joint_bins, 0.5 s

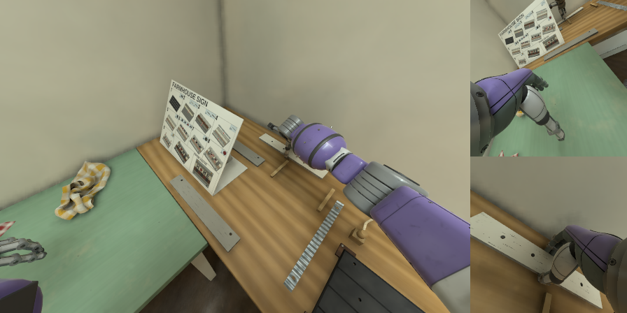R joints 82 21 -59 52 18 -74 80, 674 -258 -9, 2 -1 -100, 67 -75 2, 46, tips 14 11 124, 23 71 125, 7 72 125, -10 40 62. L joints -32 33 72 122 96 -83 -52, 190 458 108, 0 0 -100, -86 50 0, 96, tips 15 12 123, 21 -106 124, 4 -106 125, -13 -107 122. Torso joints 441. Base. Head 0 47. Camera 161 0 501, 69 0 -73, 0 -100 0

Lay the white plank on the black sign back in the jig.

130 133 131 142 130 117 126 82 128 128 128 128 128 128 128 127 128 128 129 125 128 128 128 128 128 128 127 255 128 128 128 128 128 128 128 128 128 128 128 128 128 128 128 128 128 128
